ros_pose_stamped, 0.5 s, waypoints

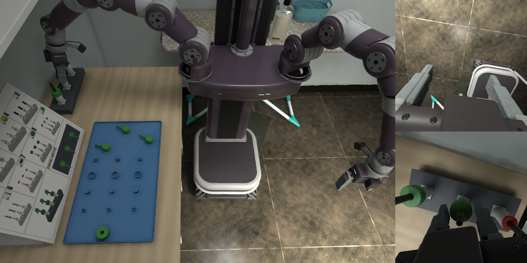R 28 -746 898, 13 -24 -96, -88 -48 0, 45. L 450 371 777, 0 0 -100, 0 -100 0, 94. Base. Camera 839 -182 1633, -59 0 -81, -1 100 1
right_pose: {position: {x: 0.0281, y: -0.7460, z: 0.8979}, orientation: {x: 0.852, y: -0.505, z: 0.119, w: 0.072}}
right_gripper: {position: 0.0445}
left_pose: {position: {x: 0.4504, y: 0.3714, z: 0.7774}, orientation: {x: 1.000, y: 0.000, z: -0.001, w: 0.000}}
left_gripper: {position: 0.0940}
base: {forward: 0.0000, left: 0.0000, turn_left: 0.000}

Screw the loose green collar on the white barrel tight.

right_pose: {position: {x: 0.0281, y: -0.7466, z: 0.8972}, orientation: {x: 0.934, y: -0.330, z: 0.131, w: 0.045}}
right_gripper: {position: 0.0234}
left_pose: {position: {x: 0.4504, y: 0.3713, z: 0.7775}, orientation: {x: 1.000, y: 0.000, z: -0.001, w: -0.001}}
base: {forward: -0.0001, left: -0.0002, turn_left: 0.000}
